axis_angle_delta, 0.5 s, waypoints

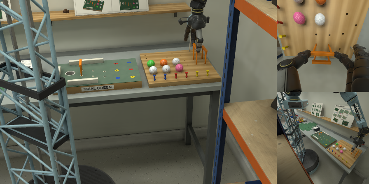R 797 -330 102, 0 0 -100, 77 63 0, 72, tips 0 -50 176, 30 102 173, 0 45 178, -30 103 173. Base. Camera -860 -1033 832, 73 48 -50, 53 -85 -3

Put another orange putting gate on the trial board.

position: -5.5 5.1 5.7; rotation: 0.62 0.77 -0.17 0.1; gripper: 5.7; thumb: 0.0 1.6 -0.2; index: 0.0 -0.7 0.3; middle: 0.0 -2.5 -0.5; ring: 0.0 -0.8 0.3
base: 0.0 0.0 0.0
